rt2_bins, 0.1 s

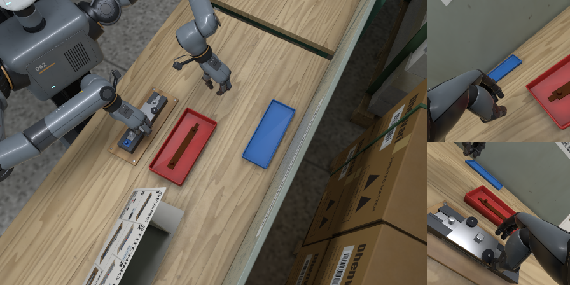R 420 53 66, 0 -1 -100, 95 30 0, 52, tips 10 12 123, 27 80 125, 6 80 125, -13 40 67. L 520 328 127, 0 1 -100, -95 -31 0, 17, tips 17 -30 124, 25 -63 124, 6 -64 125, -13 -40 67. Base. Camera 932 -126 1140, -25 28 -93, 69 72 3

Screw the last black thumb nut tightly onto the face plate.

0 128 131 128 128 128 128 123 129 128 128 128 128 128 128 128 128 128 128 128 128 128 128 128 128 128 209 128 128 128 128 128 128 128 128 128 128 128 128 128 128 128
